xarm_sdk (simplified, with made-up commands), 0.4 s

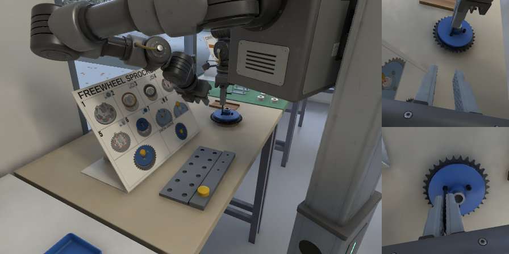R 419 -114 976, 0 0 -100, 51 -86 0, 5. L 374 38 1030, 24 -66 -71, -94 -34 0, 24. Base. Camera -264 600 1358, 70 -56 -45, -63 -78 0
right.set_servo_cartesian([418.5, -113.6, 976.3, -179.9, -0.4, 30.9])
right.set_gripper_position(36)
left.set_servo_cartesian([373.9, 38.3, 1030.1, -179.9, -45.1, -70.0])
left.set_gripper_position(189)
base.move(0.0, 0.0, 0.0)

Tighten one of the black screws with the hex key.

right.set_servo_cartesian([418.1, -114.5, 982.5, -179.9, -0.3, 58.1])
right.set_gripper_position(2)
left.set_servo_cartesian([373.8, 37.8, 1030.2, -179.8, -45.0, -70.0])
base.move(0.1, 0.0, 0.0)
